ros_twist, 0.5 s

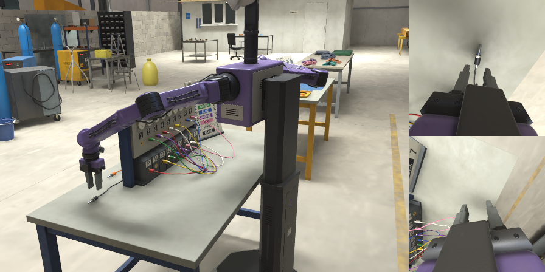R 233 -477 271, 3 -4 -100, -78 -62 1, 43. L 477 576 65, 0 0 -100, 98 22 0, 34. Base. Camera -725 1470 729, 55 -78 -30, -82 -57 -2

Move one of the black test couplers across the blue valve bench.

right_twist: {linear: {x: -0.004, y: 0.007, z: -0.002}, angular: {x: 0.00, y: 0.00, z: 0.00}}
right_gripper: {position: 0.043}
left_twist: {linear: {x: -0.003, y: 0.012, z: -0.088}, angular: {x: 0.00, y: 0.00, z: 0.06}}
left_gripper: {position: 0.034}
cmd_vel: {linear: {x: 0.000, y: 0.000}, angular: {z: 0.000}}
